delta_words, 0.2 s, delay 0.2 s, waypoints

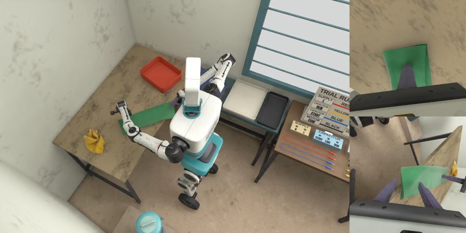R -74 1762 1162, -60 76 -23, -71 -64 -27, 76. L -434 1777 1021, 0 100 0, -37 0 93, 0. Base. Camera 2596, -4 85 52, 100 4 0

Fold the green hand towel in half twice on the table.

R left 16 down 32 near 6 tipaway 0 L right 1 down 4 away 1 tipaway 0 B500500500
